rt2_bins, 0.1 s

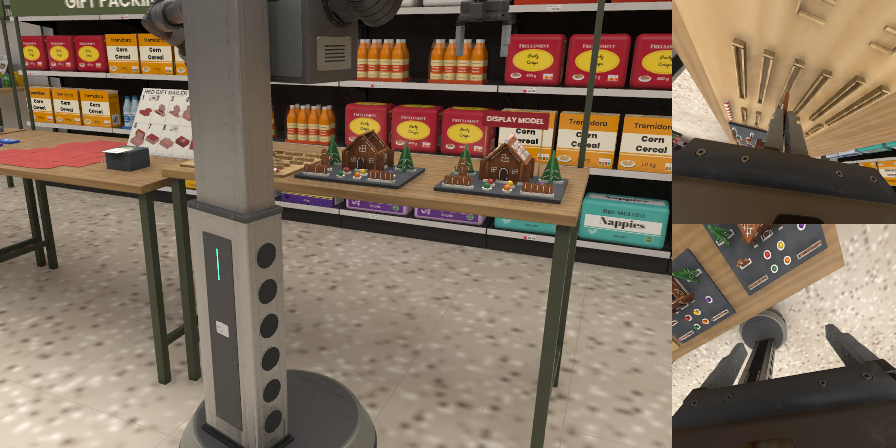R 422 -341 1246, 0 0 -100, 0 -100 0, 110. L 381 594 952, 16 -53 -83, 94 34 -3, 5. Base. Camera -988 -1056 1285, 73 62 -31, 65 -76 0

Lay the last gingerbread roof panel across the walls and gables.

0 128 128 128 128 128 128 0 131 111 133 123 132 139 254 128 128 128
